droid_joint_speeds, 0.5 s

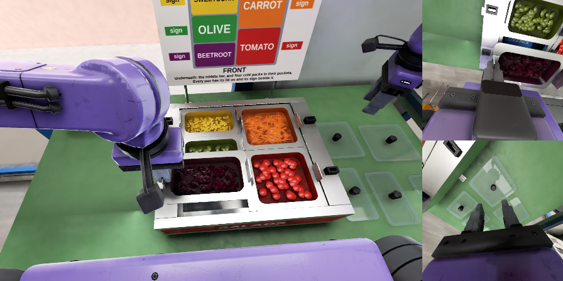R joints 132 82 62 100 52 128 -88, 449 -456 972, -1 0 -100, 87 -50 0, 40. L joints 141 39 76 135 -20 -94 114, 273 76 1002, 1 1 -100, 0 -100 -1, 3. Torso joints 659. Base. Head -4 58. Camera 119 -6 1360, 53 -4 -85, -7 -100 0

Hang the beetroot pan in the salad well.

[0.00, 0.00, 0.00, 0.00, 0.00, 0.00, 0.00, 0.57, -0.05, -0.09, -0.05, 0.04, -0.14, 0.15, 0.03, 1.00, 0.000, 0.000, 0.000, 0.000, 0.00, 0.00]
